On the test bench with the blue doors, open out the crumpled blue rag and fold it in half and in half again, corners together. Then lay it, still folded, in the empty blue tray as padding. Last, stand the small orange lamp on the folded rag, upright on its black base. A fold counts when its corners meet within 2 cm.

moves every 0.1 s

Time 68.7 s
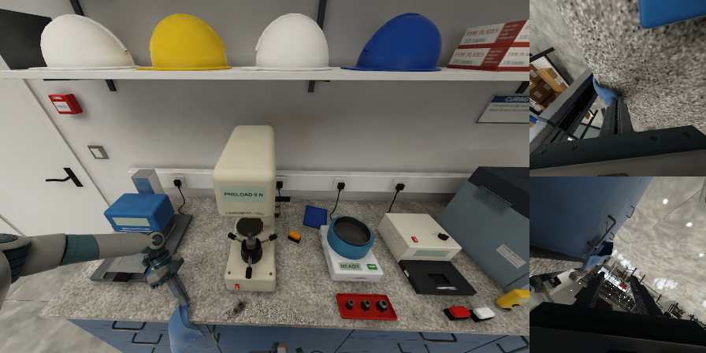C534 R476715281404527502511547413060e596658227 L425695323545578456516541590003e359585299

hold
hold
hold
hold
L501501516
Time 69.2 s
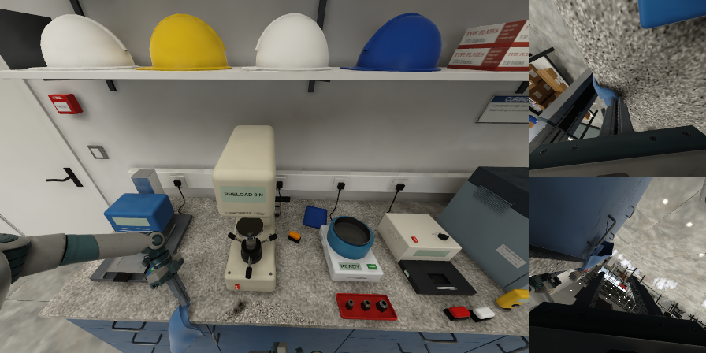C534 R476715281404527502511547413060e596658227 L425695323545578456516541590003e359585299

L501501532
L501501546e526507527
L501501551
L501501554503501502500
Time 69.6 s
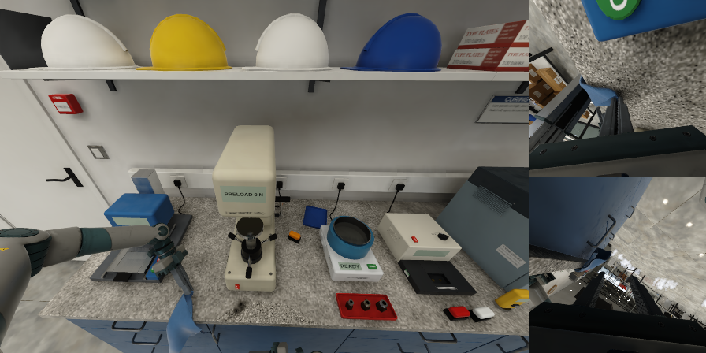C534 R476715281404527502511547413060e596658227 L425695334545578456516541590003e365587306

L501501554504502502500
L502501554506505502500
L502501554508507501500
L503501555510509501500
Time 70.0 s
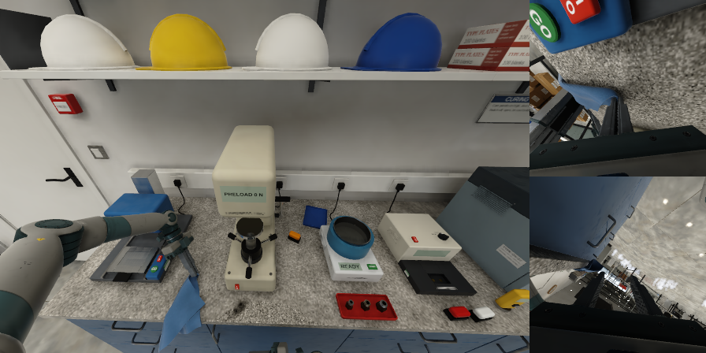C534 R476715281404527502511548413060e596658227 L425695349543579457519539590003e376590314

L503502555511510502500e544507529
L503502555511510502500e549508530
L503502552510510502500e553509528
L502502538508507502500
